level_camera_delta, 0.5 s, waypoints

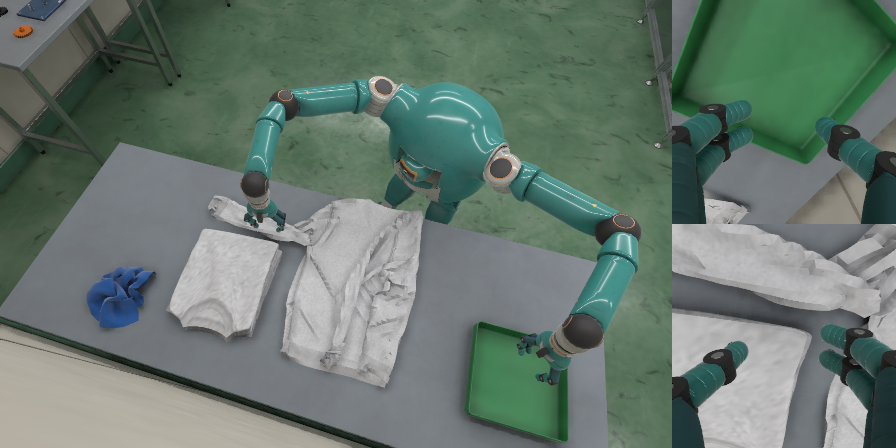R -215 1085 574, 0 100 0, 100 0 -4, 57, tips 0 -38 145, 12 36 146, -12 36 147. L 529 1045 144, -2 99 -14, 25 -13 -96, 50, tips 0 34 146, 12 -33 146, -12 -33 146. Base. Camera 1218, 1 88 47, 100 -1 0

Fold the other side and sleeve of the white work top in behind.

R499500500500500500501t500500500i500500500m500500500 L499500500500500500501t500500500i500501500m500500500 B545422428
